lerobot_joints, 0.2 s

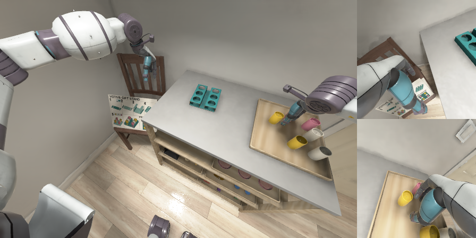R joints 112 61 -94 115 -134 82 -89, 729 -326 927, 0 0 -100, 85 -53 0, 44, tips 21 26 153, 30 92 155, 6 90 154. L joints 112 66 -85 94 82 -77 39, 735 422 968, -37 -12 -92, -92 -12 38, 68, tips 22 2 154, 22 -118 154, 9 -54 93. Torso joints 430. Base. Head 22 52. Camera 208 28 1377, 57 23 -79, 38 -93 0
{"right_j1.pos": 112.3, "right_j2.pos": 61.5, "right_j3.pos": -93.8, "right_j4.pos": 114.9, "right_j5.pos": -133.5, "right_j6.pos": 82.3, "right_j7.pos": -89.4, "right_grip.pos": 37, "right_thumb_x.pos": 21.4, "right_thumb_y.pos": 26.4, "right_thumb_z.pos": 153.2, "right_index_x.pos": 30.0, "right_index_y.pos": 91.9, "right_index_z.pos": 154.9, "right_middle_x.pos": 5.7, "right_middle_y.pos": 89.9, "right_middle_z.pos": 154.1, "left_j1.pos": 112.3, "left_j2.pos": 65.8, "left_j3.pos": -84.6, "left_j4.pos": 94.3, "left_j5.pos": 81.6, "left_j6.pos": -76.8, "left_j7.pos": 38.7, "left_grip.pos": 57, "left_thumb_x.pos": 21.7, "left_thumb_y.pos": 1.9, "left_thumb_z.pos": 153.5, "left_index_x.pos": 21.6, "left_index_y.pos": -118.0, "left_index_z.pos": 154.5, "left_middle_x.pos": 8.9, "left_middle_y.pos": -54.3, "left_middle_z.pos": 93.0, "t1.pos": 430.5, "forward.pos": 0.0, "left.pos": 0.0, "turn_left.pos": 0.0, "pan.pos": 22.0, "tilt.pos": 52.1}

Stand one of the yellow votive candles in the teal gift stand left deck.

{"right_j1.pos": 113.3, "right_j2.pos": 59.6, "right_j3.pos": -92.9, "right_j4.pos": 113.1, "right_j5.pos": -132.0, "right_j6.pos": 83.4, "right_j7.pos": -90.5, "right_grip.pos": 52, "right_thumb_x.pos": 21.4, "right_thumb_y.pos": 15.4, "right_thumb_z.pos": 153.2, "right_index_x.pos": 30.0, "right_index_y.pos": 99.9, "right_index_z.pos": 154.9, "right_middle_x.pos": 5.7, "right_middle_y.pos": 99.9, "right_middle_z.pos": 154.1, "left_j1.pos": 112.3, "left_j2.pos": 65.7, "left_j3.pos": -84.7, "left_j4.pos": 94.1, "left_j5.pos": 81.6, "left_j6.pos": -76.8, "left_j7.pos": 38.6, "left_grip.pos": 57, "left_thumb_x.pos": 21.7, "left_thumb_y.pos": 1.8, "left_thumb_z.pos": 153.6, "left_index_x.pos": 21.8, "left_index_y.pos": -117.9, "left_index_z.pos": 154.4, "left_middle_x.pos": 8.9, "left_middle_y.pos": -54.3, "left_middle_z.pos": 93.1, "t1.pos": 430.4, "forward.pos": -0.1, "left.pos": 0.0, "turn_left.pos": 0.0, "pan.pos": 21.9, "tilt.pos": 52.0}
